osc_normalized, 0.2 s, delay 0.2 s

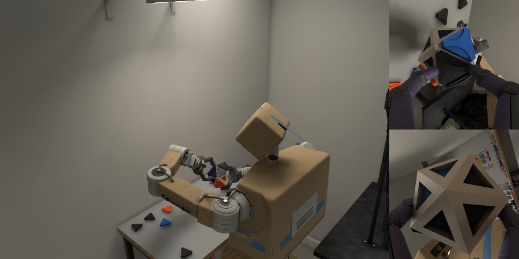R 419 -144 166, 10 95 30, -49 31 -81, 87, tips 0 -50 146, 0 53 146. L 422 -94 214, -3 -77 -64, 16 -64 76, 43, tips 0 29 146, 0 -30 146. Base. Camera -529 935 1020, 67 -64 -38, -71 -70 -5

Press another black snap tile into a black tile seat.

[0.000, 0.000, 0.000, 0.000, 0.000, 0.000, -0.14, 0.000, 0.000, 0.000, 0.000, 0.000, 0.000, -0.002, -0.016, -0.010, 0.000, 0.000, 0.000, 0.56, 0.000, 0.000, 0.000, 0.000, 0.000, 0.000, 0.000, 0.000, 0.000]
